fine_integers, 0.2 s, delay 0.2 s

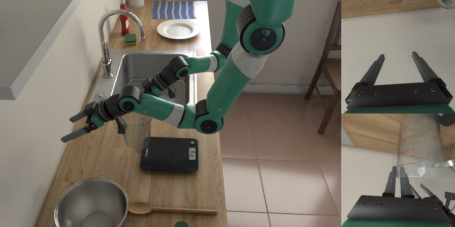R 378 12 1080, 75 30 -58, -32 94 7, 10. L 535 200 1147, 84 0 -54, 0 100 0, 80. Camera 177 913 1857, 4 -75 -66, -100 -5 0
37843,1227,107970,-3194,21827,2623,1025,53500,19961,114664,6,21387,-10,8000

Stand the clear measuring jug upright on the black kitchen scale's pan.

29883,5317,107850,-6215,21297,4323,91,53517,19966,114652,1,21377,4,8000
